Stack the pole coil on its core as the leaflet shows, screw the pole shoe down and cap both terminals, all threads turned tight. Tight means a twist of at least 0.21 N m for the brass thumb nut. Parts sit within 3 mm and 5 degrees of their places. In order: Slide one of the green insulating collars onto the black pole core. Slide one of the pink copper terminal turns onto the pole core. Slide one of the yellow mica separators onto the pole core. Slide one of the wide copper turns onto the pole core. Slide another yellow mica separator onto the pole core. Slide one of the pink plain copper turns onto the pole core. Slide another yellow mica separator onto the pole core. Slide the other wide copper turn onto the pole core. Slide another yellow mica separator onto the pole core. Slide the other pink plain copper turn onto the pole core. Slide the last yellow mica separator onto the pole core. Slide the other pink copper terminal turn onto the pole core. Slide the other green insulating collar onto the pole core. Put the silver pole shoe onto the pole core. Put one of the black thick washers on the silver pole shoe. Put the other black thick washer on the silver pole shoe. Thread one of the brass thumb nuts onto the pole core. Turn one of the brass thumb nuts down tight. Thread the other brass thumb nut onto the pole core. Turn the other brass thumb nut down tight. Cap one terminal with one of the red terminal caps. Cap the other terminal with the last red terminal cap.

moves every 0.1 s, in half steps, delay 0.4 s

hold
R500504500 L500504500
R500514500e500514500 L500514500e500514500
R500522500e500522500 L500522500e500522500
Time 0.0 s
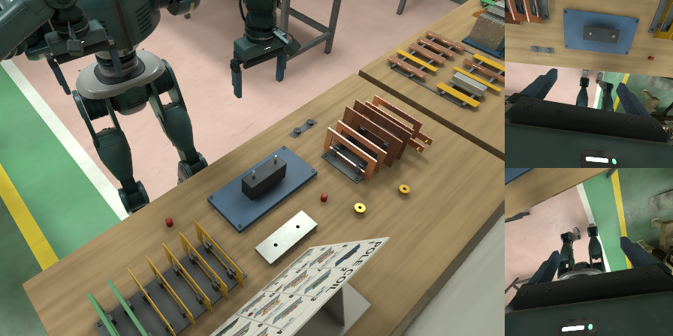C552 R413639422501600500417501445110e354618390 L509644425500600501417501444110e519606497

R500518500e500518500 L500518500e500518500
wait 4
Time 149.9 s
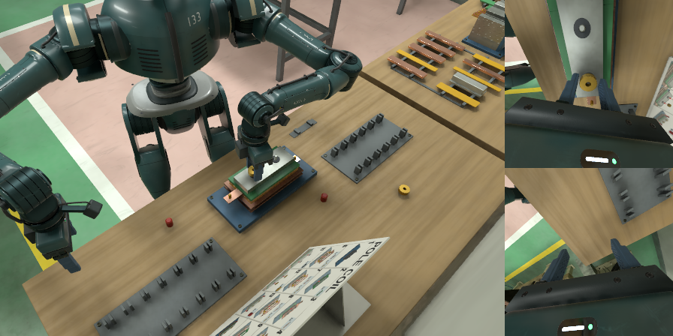C552 R411682337500600501536501407078e354638386 L506693399499600501539501408037e562649447

L500500500500594500500
L501500498500614500500
L500500500500618500500e501488498
L500500500500618500493
L500500500500620500504
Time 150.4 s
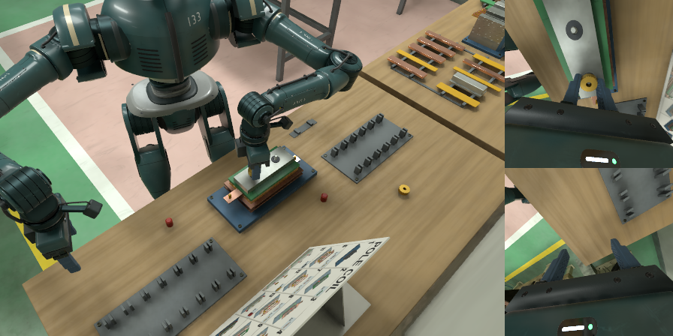C552 R411682337500600501536501407078e354638386 L506693399500600501493501400029e562648447

L500500500500620500500
L500500500500618500500e504490501
L500500500500618500500
L500500500500618500500
L502500501500620500500e504486501
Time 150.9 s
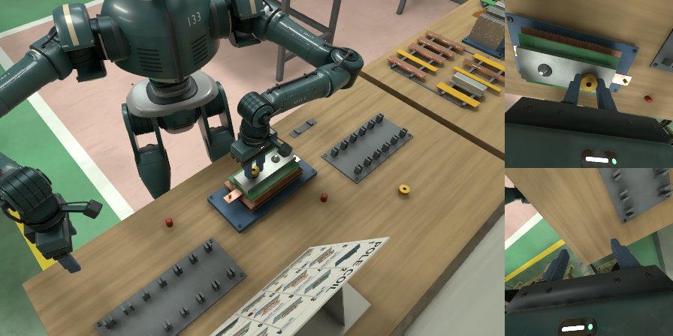C552 R411682337500600501536501407078e354638386 L506693399501600501412501453029e563646447

L502500501500620500500
L502500501500618500500
L502500501500618500500
L503500499500618500500
L501500498500618500500
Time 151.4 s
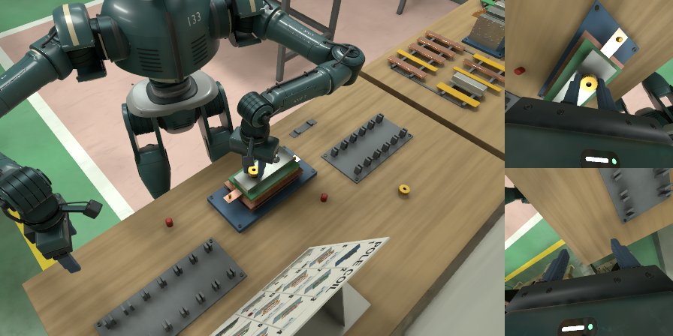C552 R411682337500600501536501407078e354638386 L506693399501600500426501567029e563643447

L501500498500618500500e499490497
L501500498500620500500
L503500499500620500500
L503500499500618500500
L503500499500618500500
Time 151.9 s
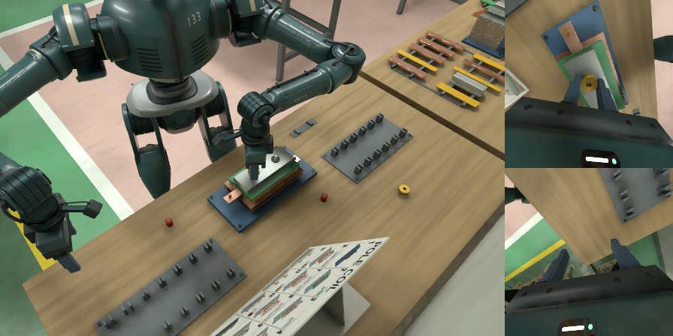C552 R411681337500600501536501407078e354638386 L506693399500600499517501599029e563642447

L501500498500618500500e499490497
L501500498500618500500
L501500498500618500500
L501500498500618500500
L501500498500602500515
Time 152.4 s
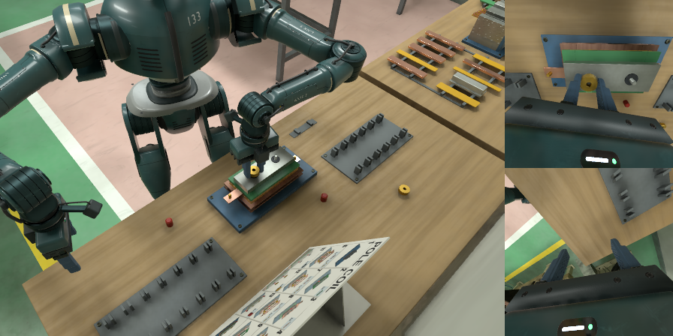C552 R411682337500600501536501407078e354638386 L506693399499600499596501528029e563640447

L501500498500520500508e502494501
L501500498500432500500
L500500500500390500500
L500500500500382500500
L500500500500382500500e500500500
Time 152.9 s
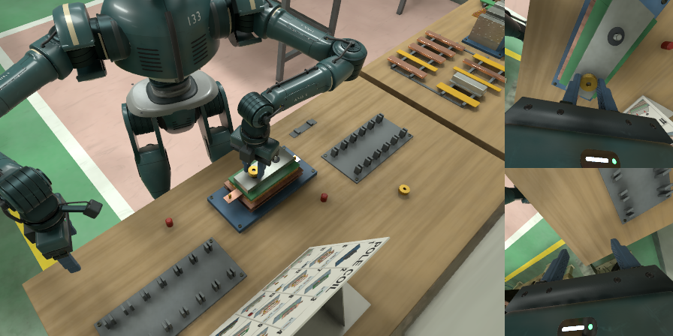C552 R411682337500600501536501407078e354638386 L506693399499600500591501458037e564639447

L500500500500380500500
L500500500500380500500
L499502502500382500500
L498500499500382500500
L500500500500382500500e500502500
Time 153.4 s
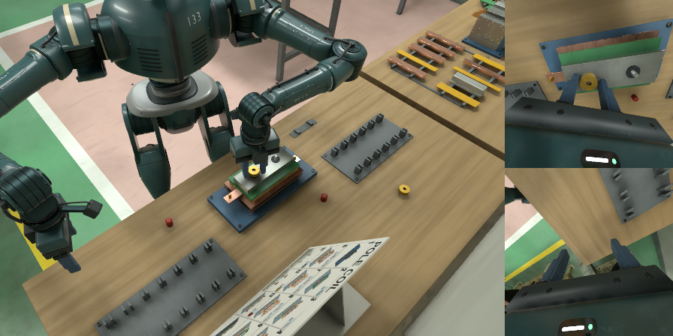C552 R411682337500600501536501407078e354638386 L506693398499600499585501553037e564640447

L500500500500380500500
L500500500500380500500
L500500500502382501500
L500500500502382501500e500502500
L500500500500380500500
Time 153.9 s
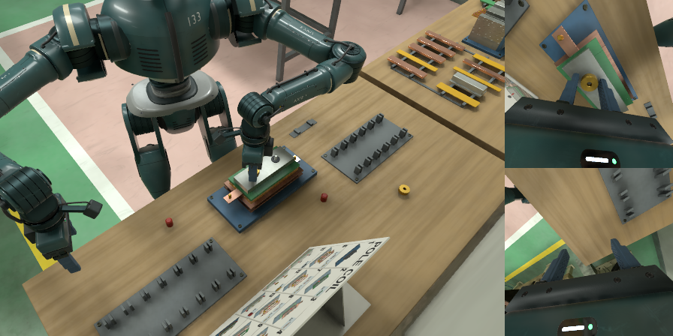C552 R411682337500600501536501407078e354638386 L506693398501600499489501599037e563642447

L500500500500382500500
L500500500500382500500
L500500500500382500500
L500500500500382500500e498504499
L500500500500380500500
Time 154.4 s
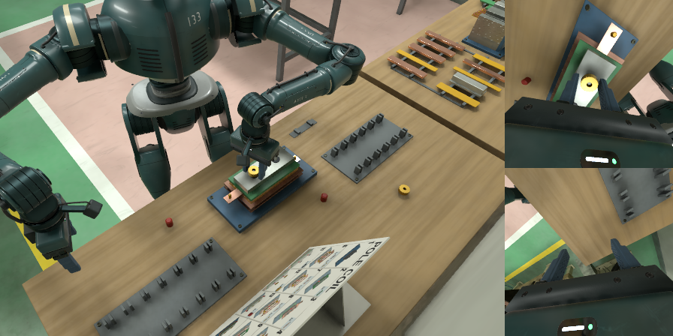C552 R411682337500600501536501407078e354638386 L506693399501600500403501524037e563644447

L500500500500380500500
L499502502500382500500
L500500500500382500500e498506499
L500500500500382500500
L500500500500382500500
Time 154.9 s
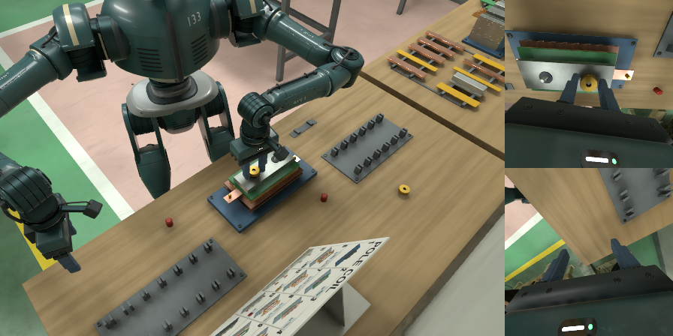C552 R411682337500600501536501407078e354638386 L506693399500600501428501430037e563646447

L500500500500388500500
L500500500500430500500
hold
hold
L500500500500500500500
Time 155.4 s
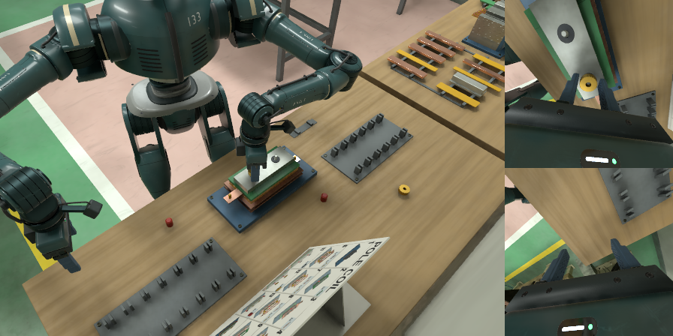C552 R411682337500600501536501407078e354638386 L506693399499600501535501406037e562649447

hold
L500500500500508500487
L500500500500548500500e501490498
L500500500500590500500
L501500498500610500500
L501500498500612500500
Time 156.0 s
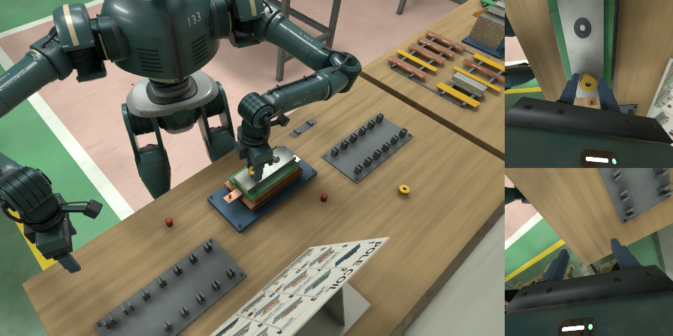C552 R411682337500600501536501407078e354638386 L506693399499600501537501407035e562649447

L501500498500614500492e506486502
L501500498500614500500
L501500498500614500500
L501500498500614500500
L501500498500614500500
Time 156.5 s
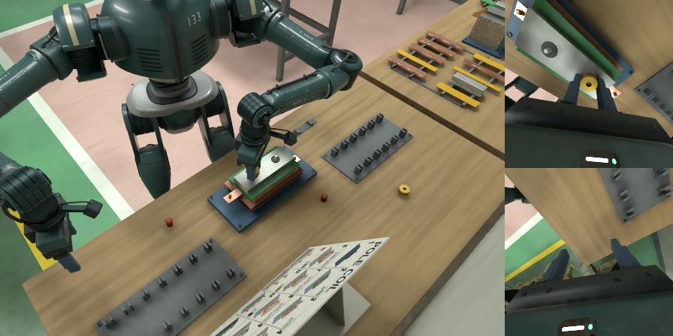C552 R411681337500600501536501407078e354638386 L506693399500600501444501417029e562647447

L501500498500612500500
L501500498500612500500e504490501
L501500498500614500500
L501500498500614500500
L501500498502614501500
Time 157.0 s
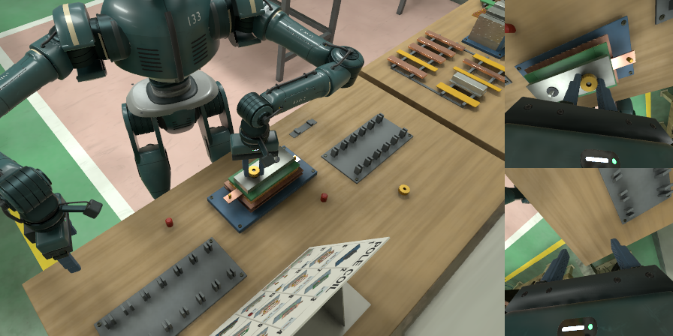C552 R411682337500600501536501407078e354638386 L506693399501600500402501519029e563645447

L501500498502614501500e504490501
L501500498500614500500
L501500498500614500500
L501500498500614500500
L501500498500614500500e502492501
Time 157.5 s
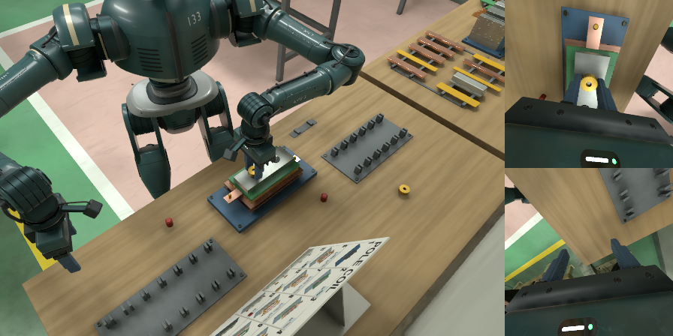C552 R411682337500600501536501407078e354638386 L506693399501600499460501592029e563643447

L501500498500612500500
L501500498500614500500
L501500498500610500500
L500500500500470500500
L499500502
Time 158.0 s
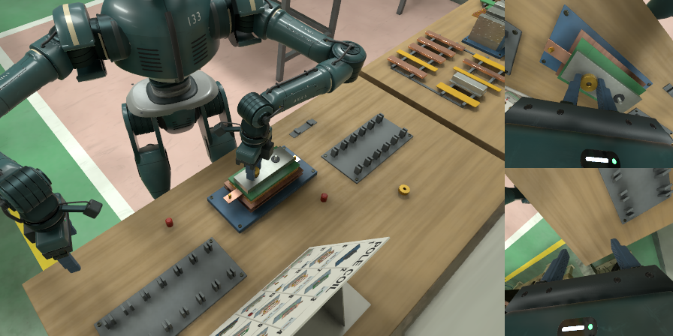C552 R411681337500600501536501407078e354638386 L506694399500600499561501579029e563641447

hold
L497500501500494500504
hold
R502500501 L497500501500506500500
R504504506500498500500 L497500501500518500500
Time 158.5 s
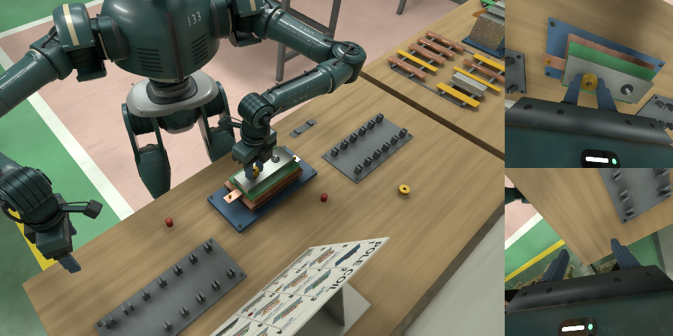C552 R411682337500600501536501407078e354638386 L506694398500600499567501575029e563642447

R511508511 L497500501500538500500
R519514518500496500500 L497500501500562500500e499490497
R525518525500494500460 L497500501500576500500
R526518527500492500460 L497500501500574500500
R528518526500492500460 L499500502500560500514
R528518526500494500467 L500500500500538500500
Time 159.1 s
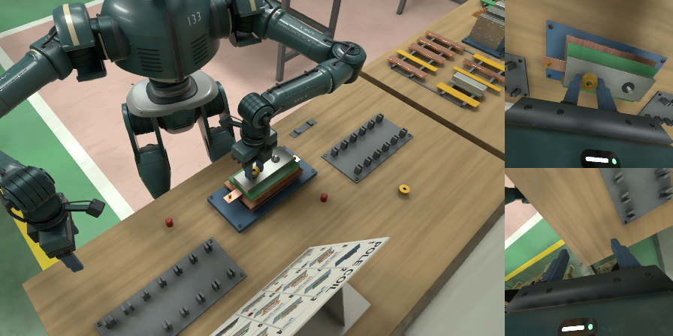C552 R413683339500600501537501407078e355639385 L506694398500600499580501561029e563641447

R528518526500494500500 L501500498500516500500
R528518526500492500500
R528518526500492500500 L500496500
R526518525501494498500 L500482500
R526520525501494498500 L502462501500498500500
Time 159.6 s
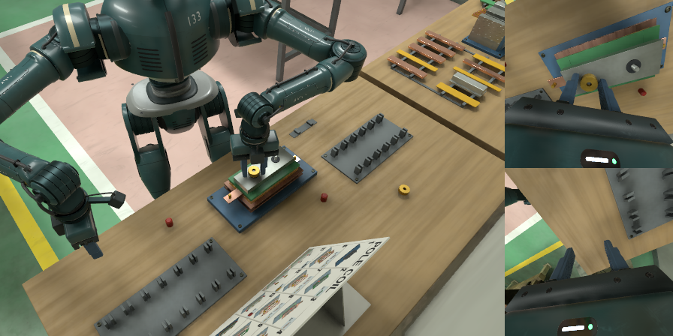C552 R420688346500600500543500410046e356641385 L506694398499600499599501514043e563640447

R526520525500494500500 L508438501500494500500
R526518525500492500500 L527434502500480500503
R528518526500492500500 L562464501500454500500
R528518526500494500500 L594502501502432501500
R529518524500494500500 L615526502502420501500e539506569
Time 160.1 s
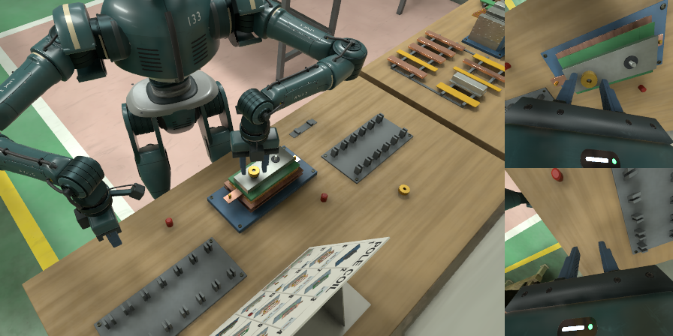C552 R428693354500600500549500413036e359644383 L506686399499600499599501516043e564637447

R527518524500492500500 L621536503500414500500e536506572
R526518525500492500500 L623540503500410500500e528508565
R526520527500494500500e517506494 L623540503501410498500
R526520527502494501500 L624536502501412498500
R526518525500492500500 L624536502500412500500
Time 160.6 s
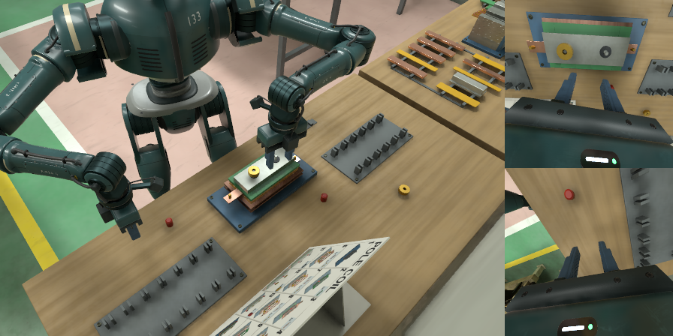C552 R436698361500600500555500417036e364647382 L532685399499600499571501571046e573636462

R526520525500494500500 L623538503500410500500
R528518526501494498500 L621538503501410498500
R528518526500492500500 L621538503499412497500
R526520525500492500500 L622538501499412497500
R525522523500494500500 L624538502500412500500
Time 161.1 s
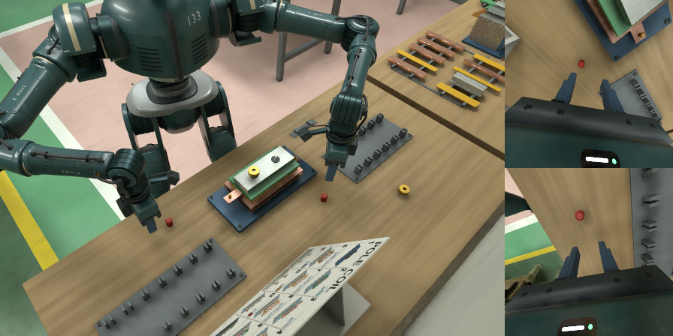C552 R443704368500600500560501420036e369650380 L566696400500600500493500600046e577639474

R522522520500496500500 L617536499500414500500
R513512511 L605536501501424498500
L591534499499434497500
L556524499499458497500
L520510497
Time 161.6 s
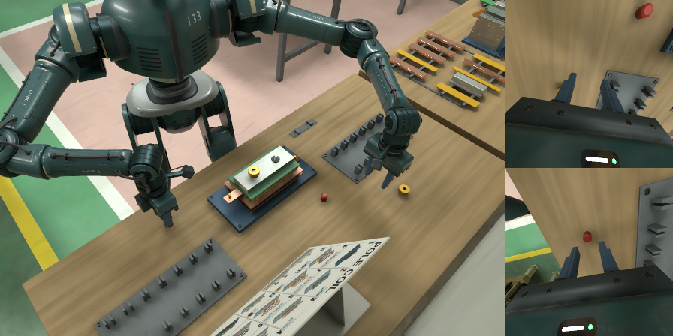C552 R450709374500600500565500424036e375653379 L596705401500600500426500567046e575643471

hold
hold
L499498497500500500500
hold
R499502497
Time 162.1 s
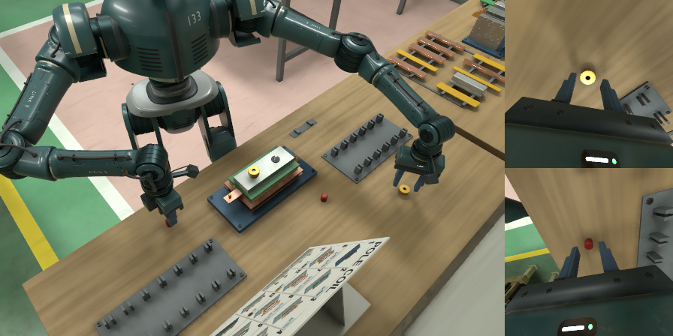C552 R451710375500600500565500424036e376654379 L612711401501600500405501532046e572646464

hold
hold
hold
L502514501
L502524501
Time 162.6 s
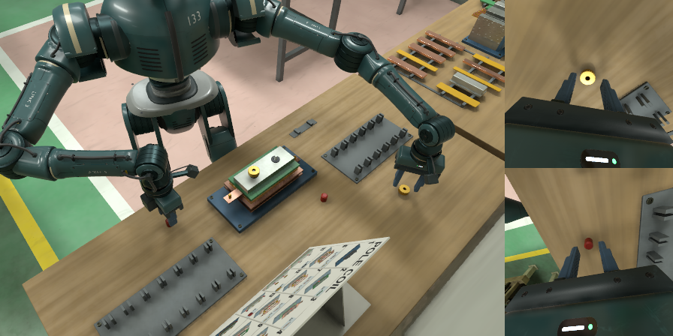C552 R451710375500600500565500424036e376654379 L612711401501600500405501532046e572646463

L502526501
L502520501500500500478
L500514500
L501506498
L501502498
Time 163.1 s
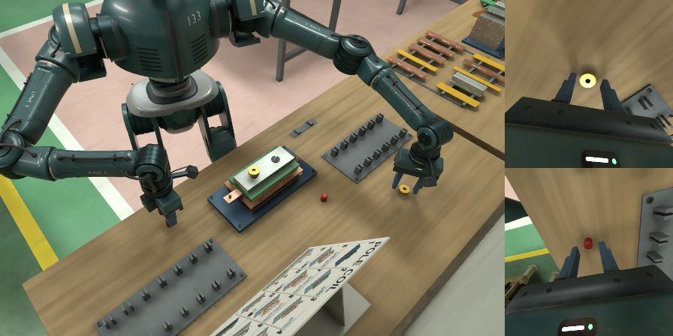C552 R451710375500600500565500424036e376654379 L612716401501600500405500532046e571647462

hold
hold
L500502500500500500492
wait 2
L500492500
L497482501e507482514
L486468503498490499500e517478528
L465460506500478500500
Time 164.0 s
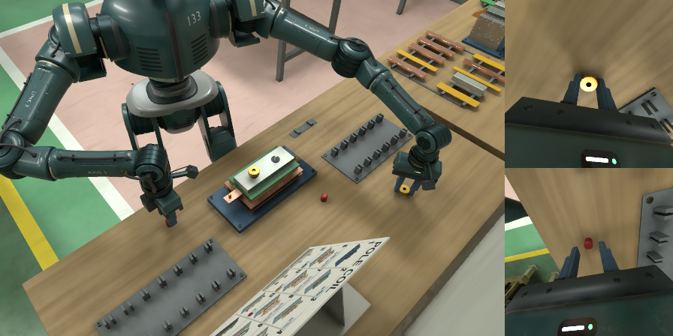C552 R451710375500600500565500424036e376654379 L612717401501600501405500532029e571648461

L434458510500460500500
L403464511500442500500
L385464513499432502500
L378464514501428503500
L378466516501426503500e507486526
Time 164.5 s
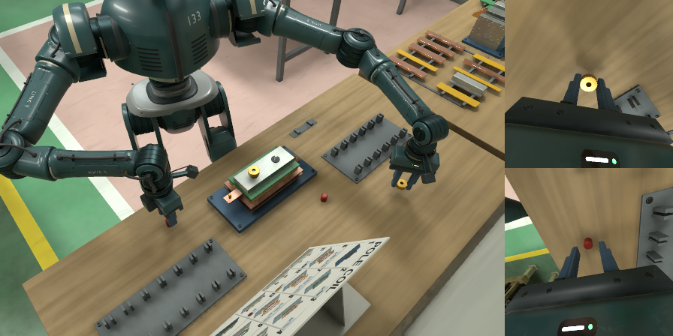C552 R451710375500600500565501424036e376654379 L602708402502600500401502510029e575644471

L376466515501426503500e504488517
L378464516499426502500e502488505
L378464514499424502500
L378464514501426503500
L376466514501426503500
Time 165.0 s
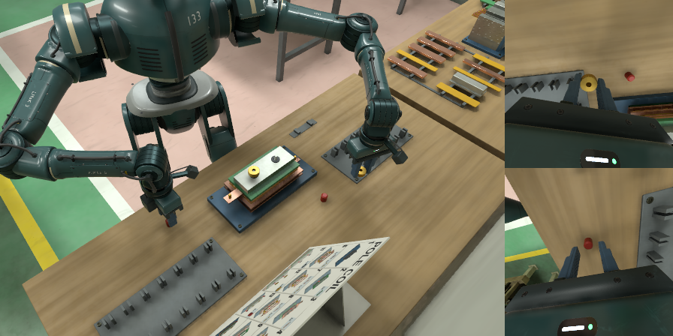C552 R451710375500600500565501424036e376654379 L572699406501600500413501451029e578640481

L377466512500426500500
L379466512500426500500
L394478512499436502500
L419494509501450503500
L453504505501472503500
